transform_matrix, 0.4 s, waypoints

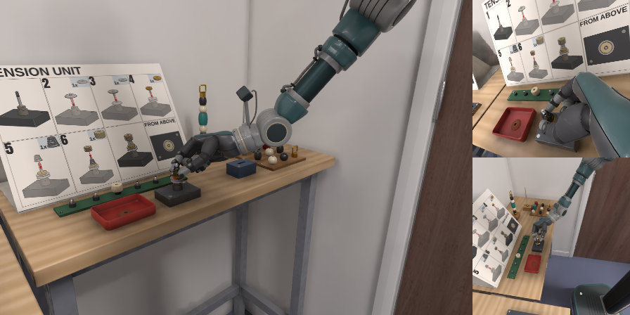R 487 -203 915, 16 86 -49, 98 -19 -1, 7, tips 15 30 125, 16 60 126, 6 43 72, -9 40 64, -22 39 58. Base. Camera 26 254 1154, 54 -78 -31, -82 -57 2
matrix: 0.103 0.981 0.163 0.487 0.474 -0.192 0.859 -0.203 0.874 -0.011 -0.485 0.915; gripper: 0.007; thumb: 0.015 0.030 0.125; index: 0.016 0.060 0.126; middle: 0.006 0.043 0.072; ring: -0.009 0.040 0.064; little: -0.022 0.039 0.058
base: 0.000 0.000 0.000

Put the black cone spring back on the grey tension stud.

gripper: 0.014; thumb: 0.015 0.024 0.125; index: 0.015 0.068 0.125; middle: 0.006 0.043 0.071; ring: -0.010 0.040 0.064; little: -0.021 0.039 0.058
